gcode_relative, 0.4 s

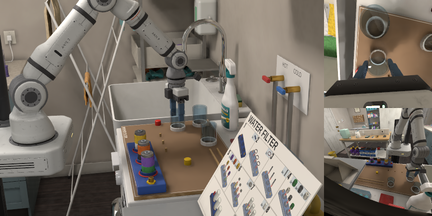R 570 195 70, 0 0 -100, 37 -93 0, 57. Base. Camera 450 -1549 708, 3 94 -33, 100 -5 -3

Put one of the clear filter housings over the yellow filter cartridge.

G91 G1 X-14.0 Y-24.3 Z41.3 A0.0 B0.0 C14.9 S47.6
